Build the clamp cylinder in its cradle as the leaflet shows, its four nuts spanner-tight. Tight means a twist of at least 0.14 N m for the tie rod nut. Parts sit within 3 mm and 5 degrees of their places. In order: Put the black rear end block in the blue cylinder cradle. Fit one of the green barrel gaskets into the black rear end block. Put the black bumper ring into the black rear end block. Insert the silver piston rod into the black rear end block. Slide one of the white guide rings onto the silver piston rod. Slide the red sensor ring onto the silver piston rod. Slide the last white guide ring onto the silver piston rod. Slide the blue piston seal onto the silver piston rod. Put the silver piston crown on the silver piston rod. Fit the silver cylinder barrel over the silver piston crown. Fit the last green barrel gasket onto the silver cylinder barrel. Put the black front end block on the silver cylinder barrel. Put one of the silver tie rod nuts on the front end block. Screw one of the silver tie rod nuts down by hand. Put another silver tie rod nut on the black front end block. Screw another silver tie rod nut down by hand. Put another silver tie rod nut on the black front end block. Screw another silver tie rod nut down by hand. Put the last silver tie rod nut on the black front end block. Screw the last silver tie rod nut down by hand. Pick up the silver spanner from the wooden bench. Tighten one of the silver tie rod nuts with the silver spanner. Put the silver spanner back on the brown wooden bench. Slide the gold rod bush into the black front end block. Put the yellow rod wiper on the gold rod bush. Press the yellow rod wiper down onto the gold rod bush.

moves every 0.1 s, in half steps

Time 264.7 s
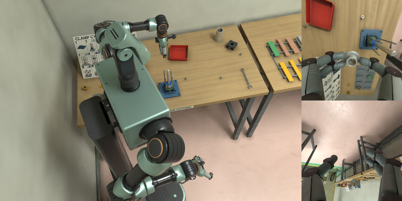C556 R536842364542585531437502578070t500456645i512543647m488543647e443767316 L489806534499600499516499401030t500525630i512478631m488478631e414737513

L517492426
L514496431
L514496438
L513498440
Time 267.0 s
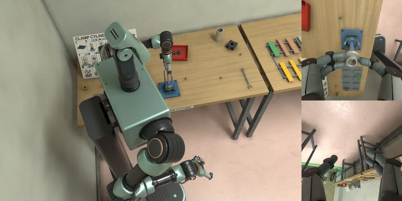C556 R536842364542585531437502578070t500456645i512543647m488543647e443767316 L494809507499600498516499401030t500525630i512478631m488478631e417759499

L502500499
L501500497
L499502498
L499504498
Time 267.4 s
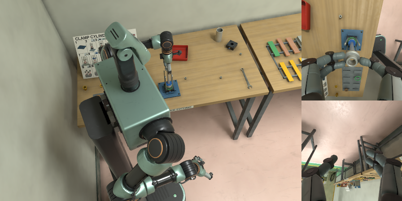C556 R536842364542585531437502578070t500456645i512543647m488543647e443767316 L495810507499600498516499401030t500525630i512478631m488478631e417760498

L499504498
L501504497
L501506497
L501508497
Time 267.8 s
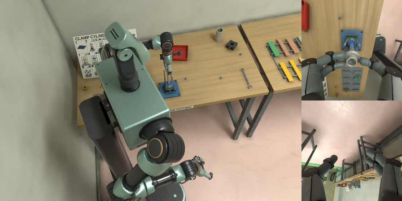C556 R536842364542585531437502578070t500456645i512543647m488543647e443767316 L495811507499600498516498401030t500525629i512478631m488478631e417761497

L499508498
L499508496
L499508496
L499510498
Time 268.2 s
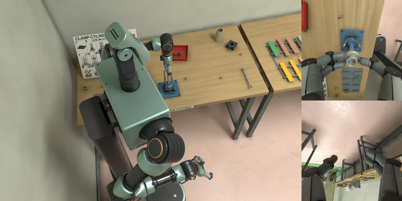C556 R536842364542585531437502578070t500456645i512543647m488543647e443767316 L495813507499600498516498401030t500525629i512478631m488478631e417763495

L500510500
L499510498
L499508498
L501508497
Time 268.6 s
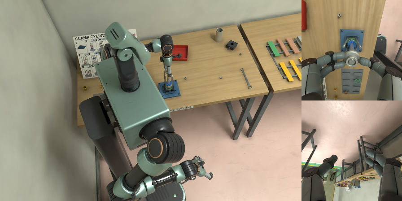C556 R536842364542585531437502578070t500456645i512543647m488543647e443767316 L495816507499600498516498401030t500525629i512478631m488478631e417764494

L502508499
L502506499
hold
L499500498
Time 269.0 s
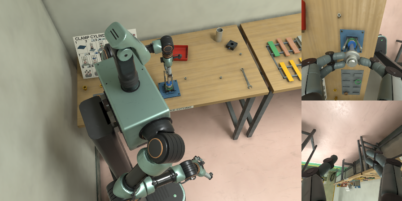C556 R536842364542585531437502578070t500456645i512543647m488543647e443767316 L495817507499600498516498401030t500525629i512478631m488478631e418765493

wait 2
Lt500497499i500502499m500503499
Lt500499500i500501500m500501500
Lt500501500i500499500m500499500
Lt500503500i500497500m500497500
Lt500504500i500496500m500496500
Lt500504500i500495500m500494500
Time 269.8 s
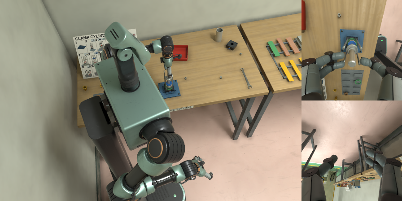C556 R536842364542585531437502578070t500456645i512543647m488543647e443767316 L495818507499600498516499401034t500527630i512476631m488476631e418765493

Lt500502500i500496500
hold
hold
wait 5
L499490498
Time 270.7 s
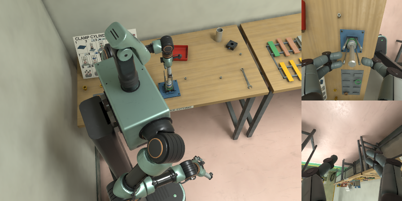C556 R536842364542585531437502578070t500456645i512543647m488543647e443767316 L495817507499600498516499401040t500529630i512472631m488472631e418765493

L499480496
L499464498
L501456502
L501450504
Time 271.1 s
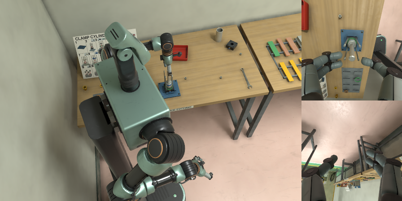C556 R536842364542585531437502578070t500456645i512543647m488543647e443767316 L495811507499600499516499401040t500529630i512472631m488472631e417761497

L501452502
L500460500
L499472498500498500500
L499484498
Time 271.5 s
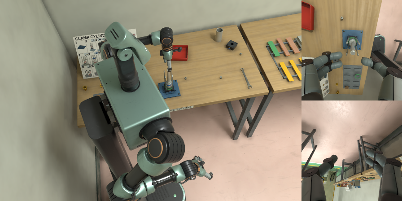C556 R536842364542585531437502578070t500456645i512543647m488543647e443767316 L495804508499600498516499401040t500529630i512472631m488472631e417755503

hold
hold
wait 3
L501500497
hold
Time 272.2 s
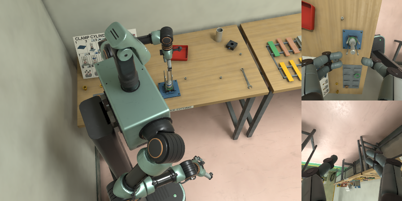C556 R536842364542585531437502578070t500456645i512543647m488543647e443767316 L495803508499600498517499401040t500529630i512472631m488472631e417755503

hold
hold
Lt500501502i500498502m500499502
Lt500511511i500489510m500489510
Lt500523516i500472516m500472516
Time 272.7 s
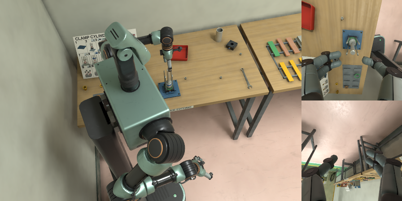C556 R536842364542585531437502578070t500456645i512543647m488543647e443767316 L495803508499600498517499401052t500535636i512465637m488465637e417755503

Lt500537514i500465514m500465514
Lt500535506i500470507m500470507
hold
Lt500511498i500490499m500490499
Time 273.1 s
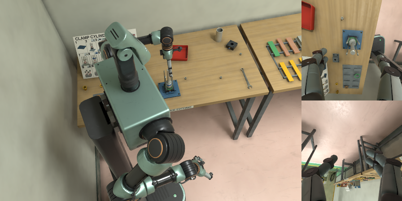C556 R536842364542585531437502578070t500456645i512543647m488543647e443767316 L495803508499600498517499401125t500573646i512431648m488431648e417755503

hold
hold
B502500500
Li500499500 B509501500
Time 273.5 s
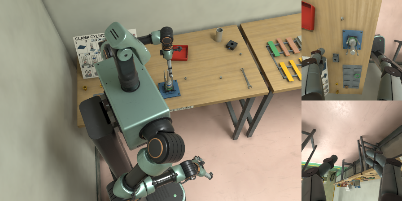C556 R536841364542585531437502578070t500456645i512543647m488543647e443767316 L495803508499600498517499401126t500575645i512426647m488426647e418755503

B518502500
B528502499
B538502499
B547503499
